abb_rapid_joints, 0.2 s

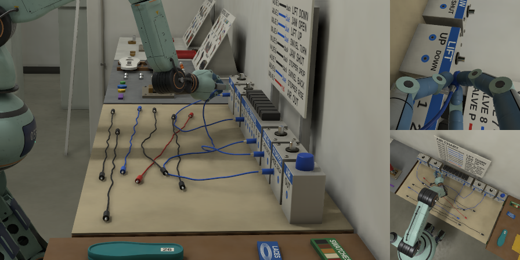R joints -4 51 105 -47 -65 38, 616 210 914, 67 71 -22, 45 -15 88, 7, tips 0 -11 145, 10 5 144, -10 7 144. Torso joints 280. Base. Camera 401 -1763 1344, 7 96 -28, 100 -6 2
MoveAbsJ [-3.7,50.7,105.1,-47.2,-65.0,37.6], vmax, fine, tool0;
g_MoveTo 7.1;
Set_thumb [0.0,-11.2,144.8];
Set_index [10.2,5.3,144.2];
Set_middle [-9.7,7.2,144.4];
Set_torso [280.0];
Set_base [0.0,0.0,0.0];

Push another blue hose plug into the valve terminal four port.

MoveAbsJ [-3.0,50.6,109.3,-40.3,-68.0,38.5], vmax, fine, tool0;
g_MoveTo 7.4;
Set_thumb [1.0,4.8,135.8];
Set_index [-16.6,-9.7,121.3];
Set_middle [10.9,-3.1,130.6];
Set_base [-0.1,0.0,0.0];
